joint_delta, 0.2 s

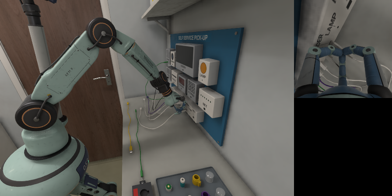R joints -18 35 97 134 -17 59, 602 155 103, 49 -2 -87, -87 1 -49, 2, tips 0 -10 129, 9 2 133, -8 2 133. Torso joints 255. Base. Camera 320 -518 539, 12 90 -42, 98 -17 -9

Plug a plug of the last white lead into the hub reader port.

R500502495505498495498t500499500i492498495m508498495 B500500500
